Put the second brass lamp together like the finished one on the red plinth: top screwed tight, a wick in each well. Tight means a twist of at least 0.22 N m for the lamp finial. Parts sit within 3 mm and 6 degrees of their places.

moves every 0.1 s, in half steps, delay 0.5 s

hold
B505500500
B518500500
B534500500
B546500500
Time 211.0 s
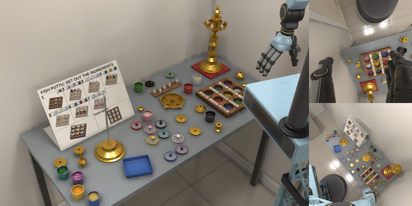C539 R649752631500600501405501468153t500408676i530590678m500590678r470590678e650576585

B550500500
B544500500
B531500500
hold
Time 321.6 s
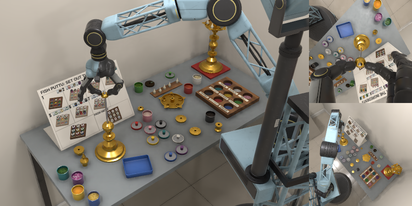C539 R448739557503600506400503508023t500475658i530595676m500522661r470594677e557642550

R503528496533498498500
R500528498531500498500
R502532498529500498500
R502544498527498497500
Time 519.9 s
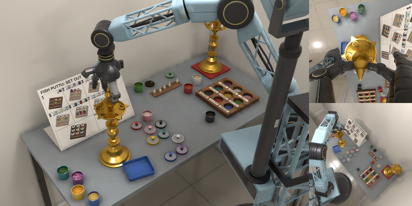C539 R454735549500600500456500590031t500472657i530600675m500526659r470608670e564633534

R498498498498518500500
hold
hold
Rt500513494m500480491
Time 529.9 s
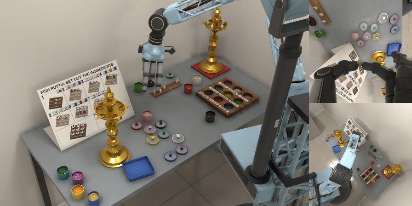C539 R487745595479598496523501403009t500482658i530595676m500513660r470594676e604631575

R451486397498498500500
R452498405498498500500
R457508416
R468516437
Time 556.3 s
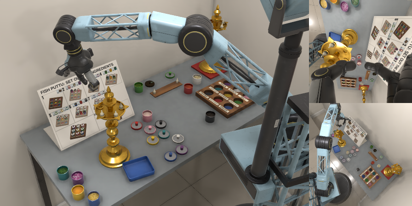C539 R434733571517598512440500580021t500477658i530625657m500521660r470624657e535659538

R571534588500528500500
R573536586500526500500
R573538586500526500500
R574538584502526500500
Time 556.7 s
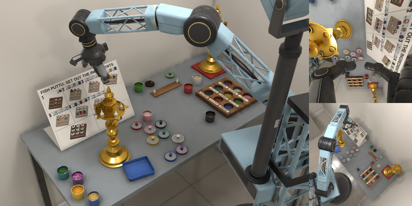C539 R448739591519598509458500591021t500477658i530625657m500521660r470624657e542654546

R574538584502526498500
R572542584500526498500
R570546584500526500500
R570548584500524500500
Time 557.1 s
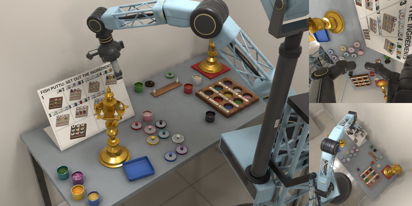C539 R461746606520598505474500596021t500477658i530625657m500521660r470624657e548651554

R570546584500524500500
R570550584500524500500
R568552584502524500500
R568554582502522500500
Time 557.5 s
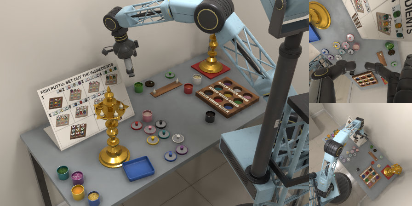C539 R476755623521598501492500600021t500477658i530625657m500521660r470624657e552651561

R566556579502522500500
R566556579500522500500
R566558579500522500500
R566560581502522500500
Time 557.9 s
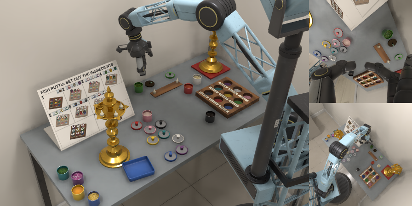C539 R492766642521598498511500599021t500477658i530625657m500521660r470624657e555654570

R564562579502522500500
R562562579502520500500
R563566577500520500500
R563568577500520500500
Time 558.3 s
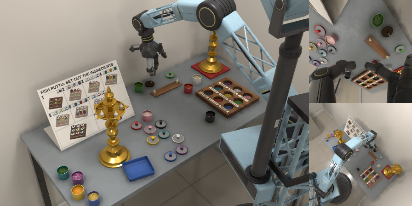C539 R506778658521598494527501596021t500477658i530625657m500521660r470624657e557660581

R561568577502520502500
R555564572502518502500
R550560563502516500500
R540548550502512500500
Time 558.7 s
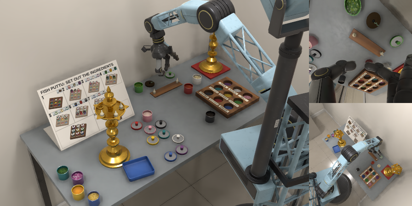C539 R518791674520598491541500591021t500477658i530625657m500521660r470624657e559669592

R528534534502508500500
R514516518
R505504507502502500500
hold
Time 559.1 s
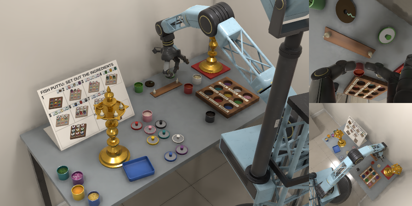C539 R528803687518598489551501586021t500477658i530625657m500521660r470624657e562681604

hold
R504516497
R509532495
R508538497
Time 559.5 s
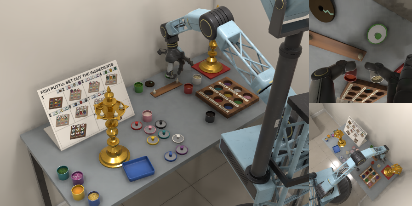C539 R532808692518598489554500584021t500477658i530625657m500521660r470624657e563685608

R504530501
R500522500
R500518500t500502500m500498500
Rt500505500m500495500
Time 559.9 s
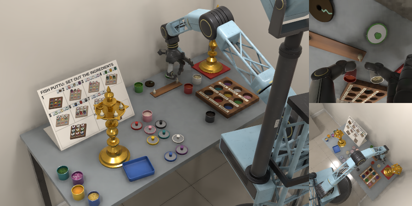C539 R533811691518598489554500584021t500477658i530625657m500521660r470624657e563686608

R500504500t500505500m500495500
Rt500504500m500495500
Rt500504500m500495500
Rm500495500
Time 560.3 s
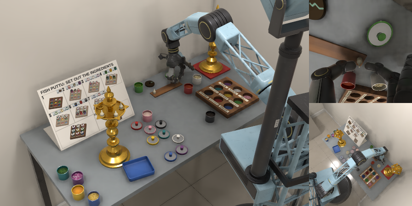C539 R534816691518598489554500584021t500477658i530625657m500521660r470624657e563689609

Rt500504500m500495500
Rt500500498m500497498r500499501
Rt500502497i500497503m500495496r500496504
R500498500t500503497i500492506m500493495r500493506
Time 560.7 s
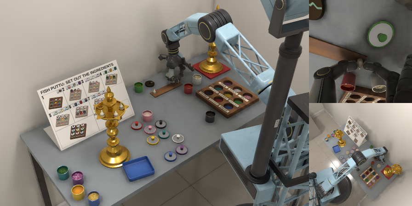C539 R533817691518598489554500584009t500482658i530625657m500514660r470624657e563689609

R500482500t500506497i500491508m500492496r500492506
R497462496i500492506r500492506
R483440478i500492506r500492506
R465428457i500492506r500492505
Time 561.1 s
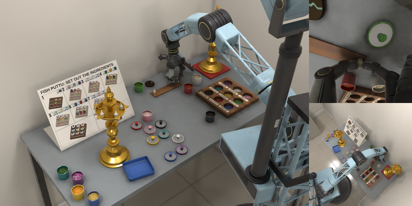C539 R533817691518598489554500584009t500482658i530623658m500513660r470622659e563689609

R452428439i500492505r500492505
R442432432498498500500i500492505r500492505
R439436427i500495503r500492505
R439436425i500495503r500492505
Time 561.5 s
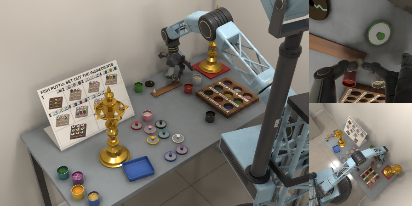C539 R532810690517598489554500584009t500482658i530614666m500513660r470614665e563684607

R439436425i500496502r500492504
R441438426498498498500
R439438423
R440440421500498500500i500497501r500497501
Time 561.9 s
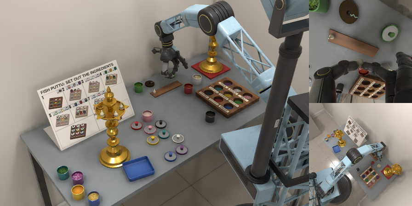C539 R521796676517598489554500584008t500482658i530605672m500513660r470604672e560673596

R440440421500498500500
R442442422498498500500i500497501
R440444419498498500500i500496501
R440446419498498500500
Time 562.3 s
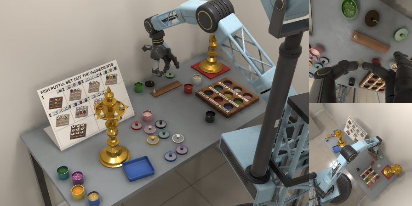C539 R507782659518598489553500585008t500482658i530600674m500513660r470596676e556664585

R440446417
R440448417498498500500
R441448416498496500500
R441450416
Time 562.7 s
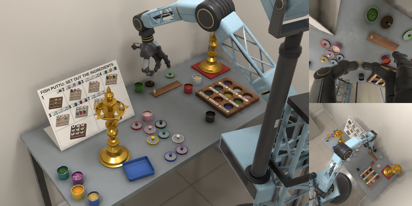C539 R495770643518598490552500586008t500482658i530595676m500513660r470594676e555656574

R441452416500498500500
R443452414500498500500
R443454412498496500500
R443456412498496500500
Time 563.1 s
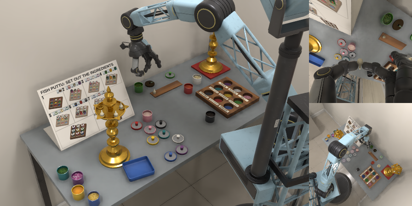C539 R484760628518598490550500586008t500482658i530594676m500513660r470594676e553652564

R441458412
R444460408500496500500
R444462408
R444466408498496500500
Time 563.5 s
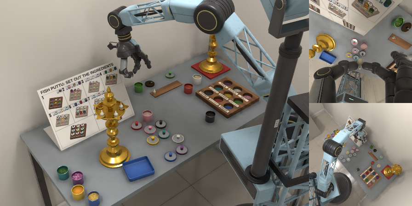C539 R472751610518598490549500587008t500482658i530594676m500513660r470594676e551649555

R444468406498494500500
R446474402498494500500
R449484398500494500500
R455492399500492500500
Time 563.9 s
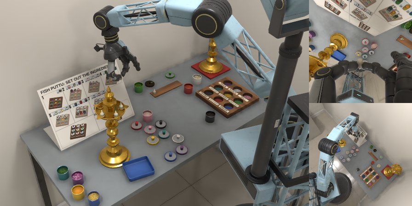C539 R460742592518598491547499588008t500482658i530594676m500513660r470594676e547649547

R464506405500490500500
R475518414498490500500
R486526436498492500500
R495526459
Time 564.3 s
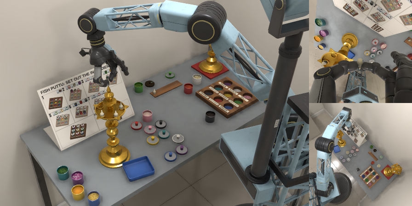C539 R447737569519598492543500590008t500482658i530594676m500513660r470594676e542652539

R500516482500498502500
hold
hold
hold
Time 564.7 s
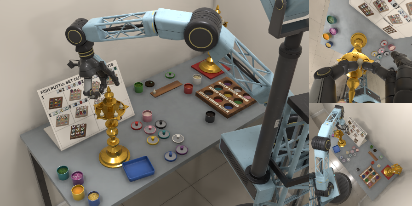C539 R442740555520598492537500593008t500482658i530594676m500513660r470594676e539654533

hold
R506512501
R512522500
R510526499
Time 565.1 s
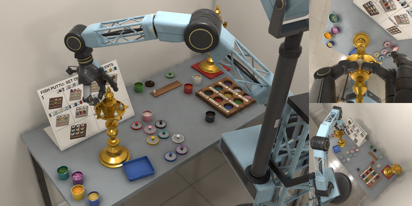C539 R442742552519598492536500593008t500482658i530594676m500513660r470594676e539653531

R506522501
R502518500
R500516500t500504498m500493496
R500510500t500501499m500498499
Rt500499500m500501500
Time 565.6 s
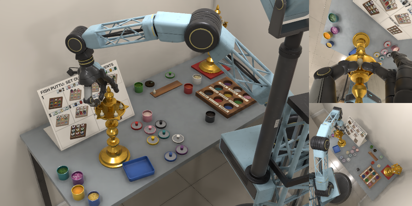C539 R443745552519598492536500593008t500482658i530594676m500513660r470594676e540653531

R502502500
R502500500t500499500m500502500
Rt500498500m500502500
Rt500496500i500502499m500504500r500502499
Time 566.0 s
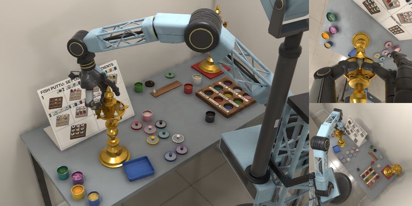C539 R444749552519598492536500593009t500482658i530594676m500513660r470594676e539653532

Rt500495500i500511495m500506500r500511494
Ri500520489r500520489
Rt500498500r500520488
R500496500i500515490r500514491
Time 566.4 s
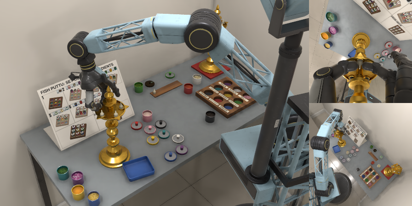C539 R444749552519598492536500593012t500481658i530594676m500515660r470594676e539653532

R498478502i500511492r500511492
R497456508500502500500i500510493r500509493
R498440528500510500500i500506495
R503440551500520500500i500503497
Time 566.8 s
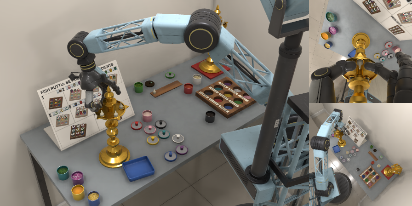C539 R444749552519598492536500593021t500477658i530611667m500520660r470612667e539653532

R516462579500524498500
R530488595500524498500i500505496r500501499
R541512604498520500500i500505496
R545524603498516500500
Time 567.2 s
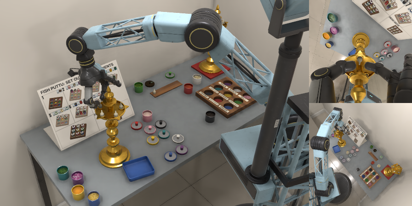C539 R443740556519598492541500591022t500476658i530623659m500521660r470623658e540652532

R547532601500514500500
R545538599502512500500
R548542597502510500500
R548544595500510500500
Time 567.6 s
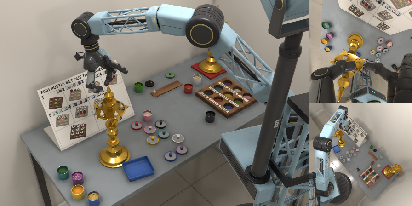C539 R450739575518598488555500584022t500476658i530625657m500521660r470624657e543652540

R546548593500510500500
R547552591502508500500
R547556587502508500500
R547558585502508500500
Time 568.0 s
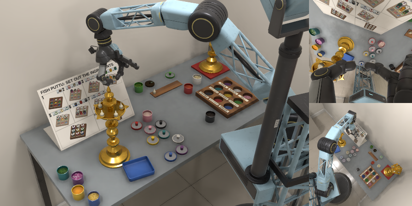C539 R458745592517598487561500580022t500476658i530624658m500521660r470625657e545652548

R547562585500508500500
R546564583500506500500
R544568582502506500500
R544568580502506500500
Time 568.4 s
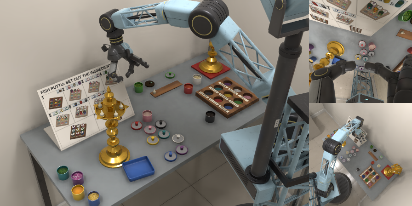C539 R469758613516598486566500575022t500476658i530624658m500521660r470625657e547654557

R546570579502506502500
R546572579502506502500
R545574574502506500500
R543574574502506500500
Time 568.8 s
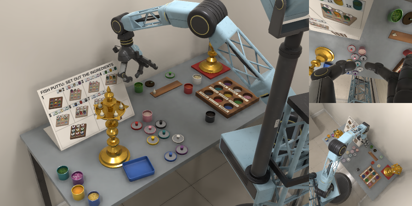C539 R478771630516598485569500572022t500476658i530624658m500521660r470625657e547660567

R545576574500506500500
R545576572
R539572568502504500500
R535566559502504500500
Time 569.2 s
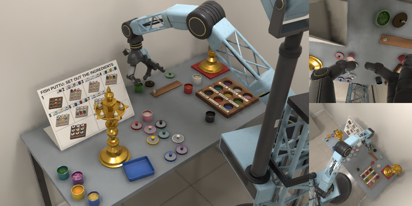C539 R487786646515598485572500569022t500476658i530624658m500521660r470625657e547668578

R528550546
R520536531502502502500
R510518515
hold
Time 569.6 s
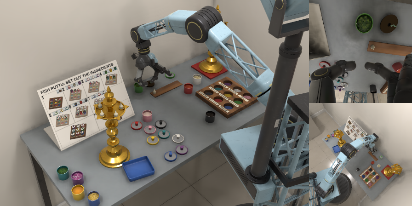C539 R495800658515598484574500567022t500476658i530624658m500521660r470625657e547678589

hold
hold
hold
hold
